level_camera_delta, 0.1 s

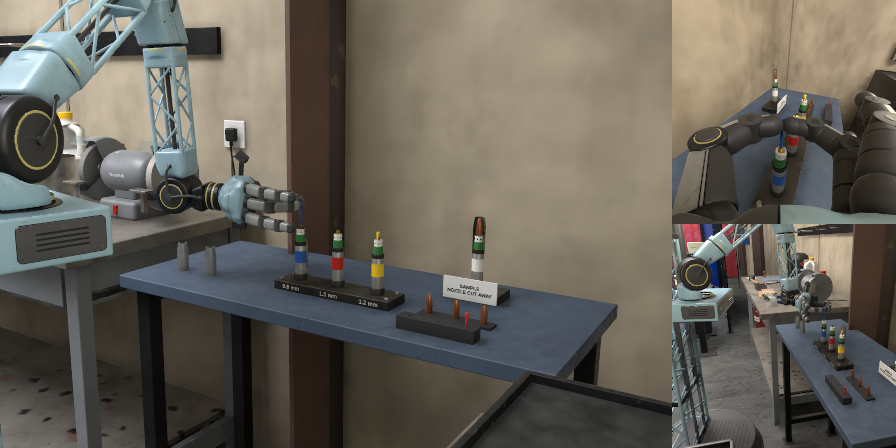R -73 267 1471, 97 5 -25, -25 -2 -97, 0, tips 0 -14 157, 30 96 176, 0 9 159, -30 95 177. Camera 449, 0 20 98, 100 0 0

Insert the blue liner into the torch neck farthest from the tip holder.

R500501499t500504498i500500500m500494497r500500500
